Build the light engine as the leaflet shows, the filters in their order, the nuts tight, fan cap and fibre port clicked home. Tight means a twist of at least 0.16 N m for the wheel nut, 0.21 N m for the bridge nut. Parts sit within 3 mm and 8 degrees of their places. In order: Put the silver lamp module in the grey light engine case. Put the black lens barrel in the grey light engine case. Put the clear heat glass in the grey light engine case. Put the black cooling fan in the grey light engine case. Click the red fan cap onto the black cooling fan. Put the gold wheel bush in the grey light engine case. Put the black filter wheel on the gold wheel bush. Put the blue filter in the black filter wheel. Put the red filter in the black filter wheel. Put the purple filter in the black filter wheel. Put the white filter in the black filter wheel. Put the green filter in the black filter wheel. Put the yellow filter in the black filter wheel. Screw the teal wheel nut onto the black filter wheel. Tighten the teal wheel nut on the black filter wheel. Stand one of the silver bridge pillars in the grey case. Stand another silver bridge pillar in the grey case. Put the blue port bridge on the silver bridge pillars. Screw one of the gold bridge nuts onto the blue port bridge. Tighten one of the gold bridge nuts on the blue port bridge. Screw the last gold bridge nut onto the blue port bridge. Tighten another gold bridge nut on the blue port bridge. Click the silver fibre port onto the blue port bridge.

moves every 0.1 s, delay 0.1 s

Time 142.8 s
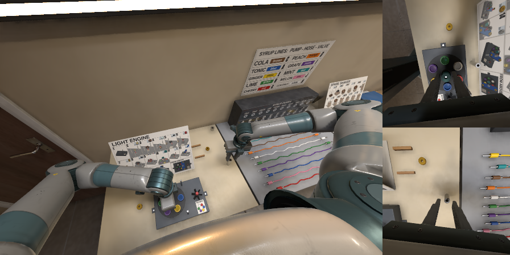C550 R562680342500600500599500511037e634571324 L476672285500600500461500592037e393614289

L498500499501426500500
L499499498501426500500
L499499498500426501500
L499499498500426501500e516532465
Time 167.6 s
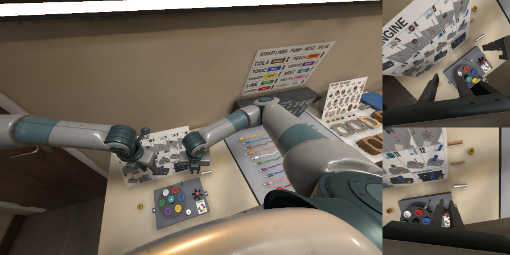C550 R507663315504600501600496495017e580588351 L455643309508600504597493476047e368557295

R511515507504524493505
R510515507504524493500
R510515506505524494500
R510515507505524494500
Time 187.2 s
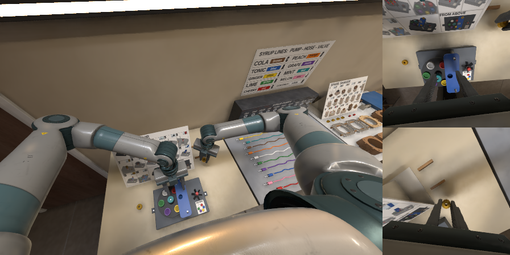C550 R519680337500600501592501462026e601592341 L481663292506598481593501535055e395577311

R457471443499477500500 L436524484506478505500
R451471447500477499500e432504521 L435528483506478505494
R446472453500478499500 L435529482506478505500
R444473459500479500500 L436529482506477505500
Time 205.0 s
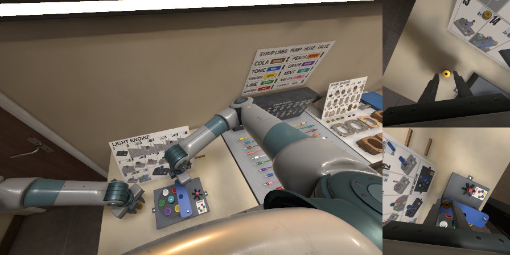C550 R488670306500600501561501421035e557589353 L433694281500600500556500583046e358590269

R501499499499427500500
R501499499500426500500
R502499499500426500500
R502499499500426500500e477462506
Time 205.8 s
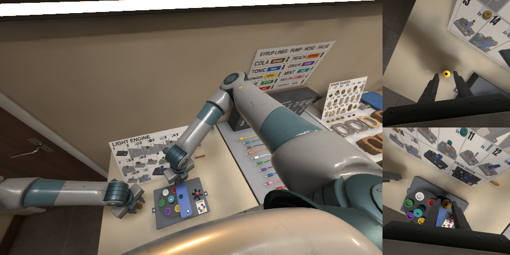C550 R489670306499600500575501566035e544566358 L433694281500600500556500583046e358590269

R502499500500426499500
R501499500500427500500e465459495
R501499500500432500500
R502499500500451500500
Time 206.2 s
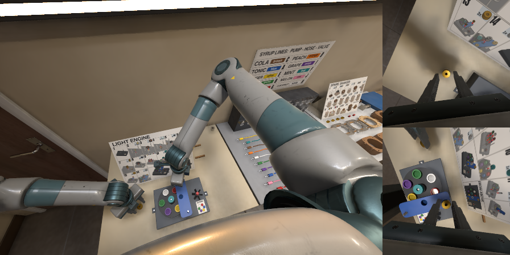C550 R488671306500600500502500600035e534553358 L433694281500600500556500583046e358590269

R502499499
hold
R502499499500497500483
hold
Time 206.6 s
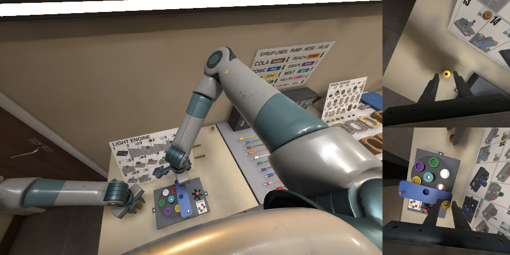C550 R489670306500600500461500592035e528547356 L433694281500600500556500583046e358590269

hold
hold
R501499500500505500500e507505502
R500499500500524500500e519518505
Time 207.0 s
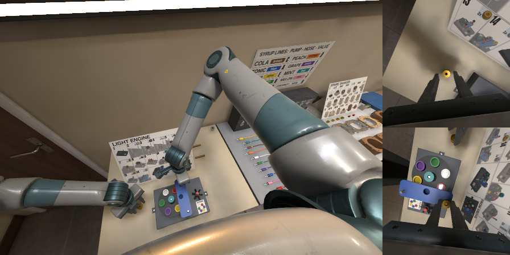C550 R489670306500600499461501592027e528547356 L433694281500600500556500583046e358590269

R500499499500546500500
R500499499500562500500
R500499499500570500500
R500499500500572501500
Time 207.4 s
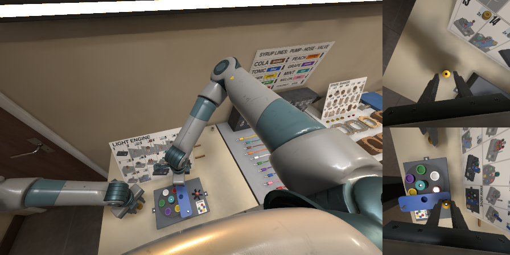C550 R489671306500600500508500600027e534555358 L433695281500600500556500583046e358591269

R500499500500573501500e531538500
R500499500500572501500
R500499500500572500500
R500499500500572500500e525534496
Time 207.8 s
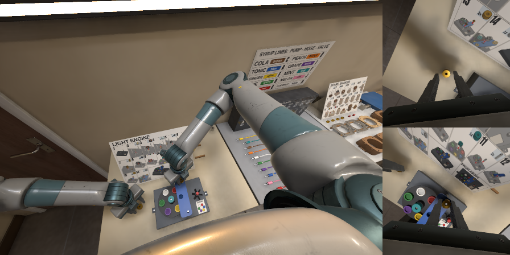C550 R488670306500600500577500564027e544567358 L433694281500600500556500583046e358590269

R501499500500573500500
R501499501501573500500
R501499501501573500500
R501499501501573500500e519534490
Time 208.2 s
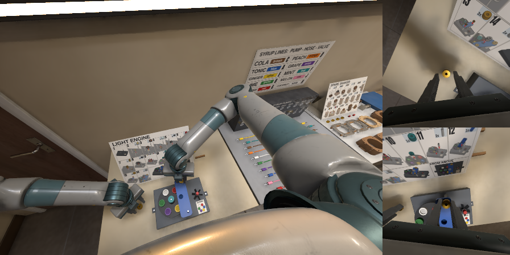C550 R488670306500600500599500488027e551578356 L433694281500600500556500583046e358590269

R501500501501573500500
R501500500501572500500
R501500500501572500500
R501500500500572501500e516533484
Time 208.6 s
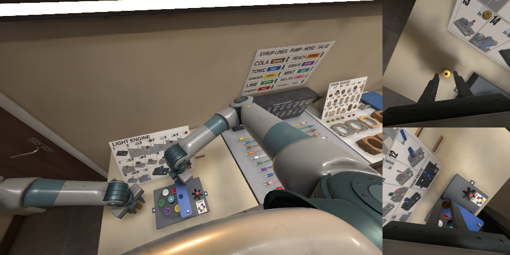C550 R488670306501600500560500420026e557589353 L433694281500600500556500583046e357590269

R500500500500573501500
R500500500500573501500
R500499500501573500500
R500499500501572500490
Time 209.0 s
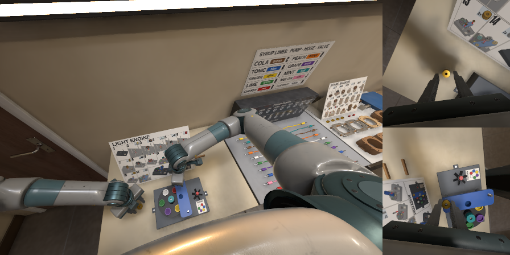C549 R488670306500600500484500401025e562601348 L433694281500600500556500583046e357590269

R500499500501572500500e508532479
R500499500500572500500
R501499500500573500500
R500499500500573500500
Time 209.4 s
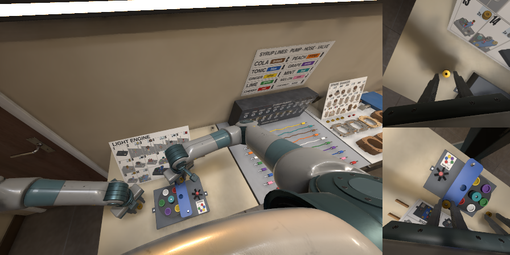C550 R488671306500600499418500443025e565612341 L433694281500600500556500583046e357590269

R500499500500573500500
R500499500500572500500
R501499500500572500500e500532469
R501499499500572500500
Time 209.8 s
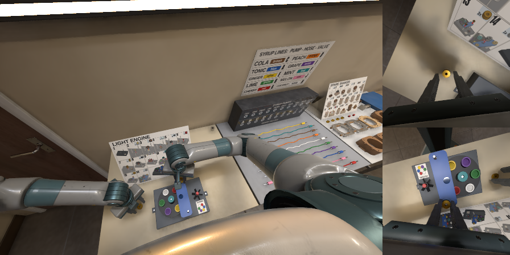C549 R488671306500600499402500520025e567623331 L433694281500600500556500583046e357590269

R501499499500568500500
R501499499500548499500
R501499499500527499500
hold
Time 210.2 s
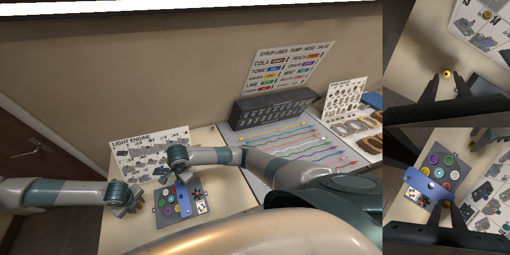C550 R488670306500600500436500576025e567633321 L433694281500600500556500583046e358590269

hold
hold
R501499499500500500515
R501499499500500500510
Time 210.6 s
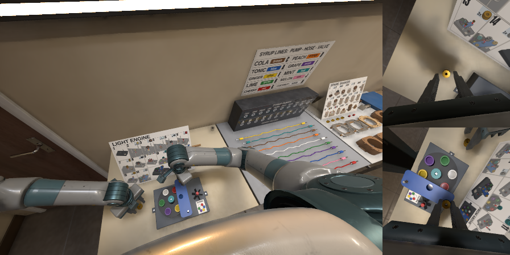C550 R488670306500600500440500580025e566634319 L433694281500600500556500583046e358590269

hold
hold
hold
R501499499500486500500
R502499499500463500500
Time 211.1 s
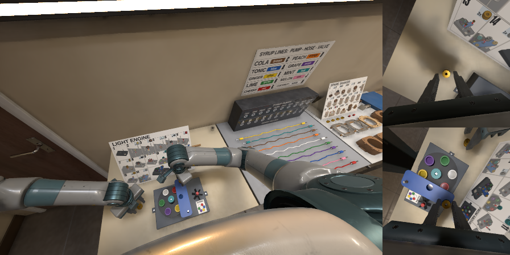C550 R488670306500600500440500580035e566634319 L433694281500600500556500583046e358590269

R502500500500443500500
R501500500500432500500
R501499500500429500500
R501499499500427500500e498462535
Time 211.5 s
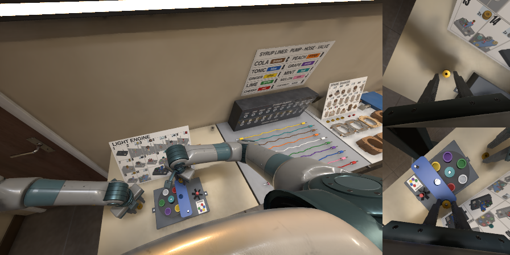C550 R488670306500600500409500541035e567627327 L433694281500600500556500583046e357590269

R502499499499427500500
R502499499499426500500
R501499499499426500500
R501499499499426500500
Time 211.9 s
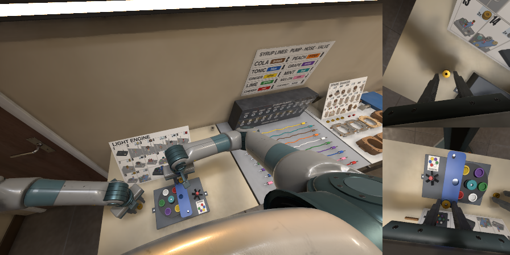C550 R488671306501600500404501472035e566616338 L433694281500600500556500583046e358590269

R501499500500427500500e492463525
R501499500500427500500
R501498500500426500500
R502499499499426500500
